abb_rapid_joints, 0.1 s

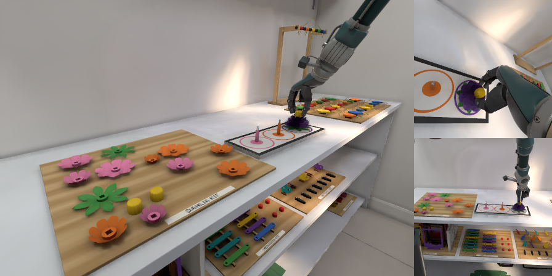R joints 65 100 -123 83 -10 -6 124, 267 -656 78, -1 0 -100, 82 -57 -1, 33, tips 15 23 124, 23 71 126, 6 71 126, -10 40 66, -21 39 59. Torso joints 812. Base. Camera 100 158 261, 54 -77 -35, -82 -57 -2
MoveAbsJ [65.3,99.6,-123.4,83.2,-10.1,-5.5,123.8], vmax, fine, tool0;
g_MoveTo 33.0;
Set_thumb [14.6,23.0,123.9];
Set_index [23.4,70.7,125.6];
Set_middle [5.8,71.3,125.7];
Set_ring [-9.9,40.2,66.0];
Set_little [-21.0,38.8,59.3];
Set_torso [811.5];
Set_base [0.0,0.0,0.0];

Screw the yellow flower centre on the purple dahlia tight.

MoveAbsJ [64.9,99.8,-122.9,83.4,-9.9,-5.5,123.6], vmax, fine, tool0;
g_MoveTo 27.2;
Set_thumb [14.6,27.0,124.9];
Set_index [23.4,64.7,125.6];
Set_middle [5.8,65.3,125.7];
Set_ring [-10.0,40.1,65.3];
Set_little [-20.8,38.8,59.5];
